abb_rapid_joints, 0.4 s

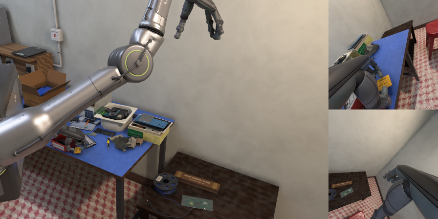R joints 111 6 45 11 -116 27, 739 33 818, 0 0 -100, 100 0 0, 114, tips 18 -13 147, 25 124 148, 5 125 149, -15 125 145, -33 123 122. L joints -31 47 109 41 -35 4, 321 543 18, 3 0 -100, -100 5 -3, 16, tips 21 -31 128, 21 -78 130, 8 -53 77, -12 -50 68, -26 -49 62. Torso joints 843. Camera 302 -856 1054, 31 82 -48, 94 -32 7
T_ROB_R: MoveAbsJ [111.5,5.6,45.5,11.2,-115.9,26.8], vmax, fine, tool0;
T_ROB_R: g_MoveTo 114.2;
T_ROB_R: Set_thumb [17.7,-12.6,147.0];
T_ROB_R: Set_index [25.1,124.1,148.4];
T_ROB_R: Set_middle [4.7,124.6,149.1];
T_ROB_R: Set_ring [-14.9,125.1,144.7];
T_ROB_R: Set_little [-33.4,122.9,122.4];
T_ROB_L: MoveAbsJ [-31.5,47.2,109.3,40.9,-34.6,4.1], vmax, fine, tool0;
T_ROB_L: g_MoveTo 16.4;
T_ROB_L: Set_thumb [20.9,-31.1,128.4];
T_ROB_L: Set_index [20.9,-77.6,130.0];
T_ROB_L: Set_middle [7.7,-52.9,76.9];
T_ROB_L: Set_ring [-12.0,-50.1,68.1];
T_ROB_L: Set_little [-25.7,-48.7,62.0];
Set_torso [842.7];

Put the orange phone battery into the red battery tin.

T_ROB_R: MoveAbsJ [111.4,5.6,45.5,11.2,-115.9,26.8], vmax, fine, tool0;
T_ROB_L: MoveAbsJ [-32.7,50.2,112.4,39.8,-35.1,8.6], vmax, fine, tool0;
T_ROB_L: g_MoveTo 1.4;
T_ROB_L: Set_thumb [20.6,-34.0,126.9];
T_ROB_L: Set_index [21.7,-72.6,128.1];
T_ROB_L: Set_middle [7.7,-52.7,77.4];
T_ROB_L: Set_ring [-12.5,-49.6,68.1];
T_ROB_L: Set_little [-25.3,-48.7,62.1];
